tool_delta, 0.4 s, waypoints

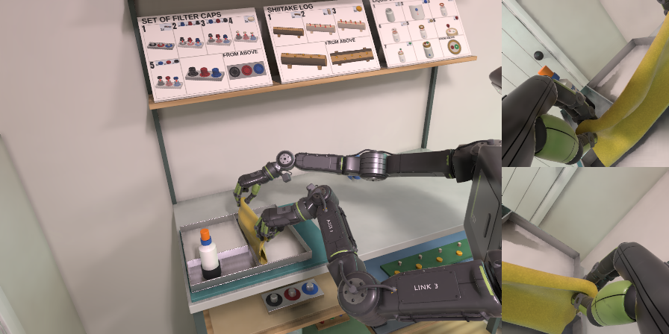R -84 590 1003, -40 91 -8, -90 -41 -16, 0, tips 20 44 123, 18 57 126, 6 49 123, -10 43 56, -22 42 51. L -9 598 804, -41 91 3, 91 41 -8, 1, tips 14 -39 123, 25 -55 125, 9 -55 125, -10 -43 56, -22 -42 51. Base. Camera 699, -4 41 91, 100 9 0

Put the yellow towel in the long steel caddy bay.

R500492506499500500500t500528485i502479491m499489493r500499501l501500501 L503508505501500500499t505469484i495516492m495515492r500500500l500500500 B500500500
